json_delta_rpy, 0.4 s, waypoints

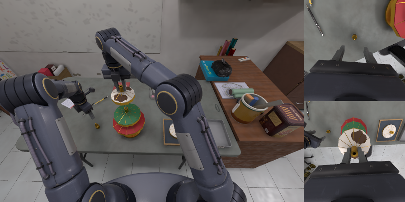R 493 133 399, -1 0 -100, 0 -100 0, 21. L 514 381 162, 0 0 -100, -63 -78 0, 60. Base. Camera 52 0 802, 66 -2 -75, -3 -100 0

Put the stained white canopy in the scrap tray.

{"right": {"position": {"x": -0.6, "y": 0.1, "z": 2.8}, "rotation": {"roll": 0.2, "pitch": -0.3, "yaw": 0.1}, "grip": 0.00}, "left": {"position": {"x": -0.3, "y": 0.2, "z": 3.0}, "rotation": {"roll": 0.1, "pitch": 0.1, "yaw": 0.1}}, "base": {"forward": 0.4, "left": 0.4, "turn_left": 0.0}}
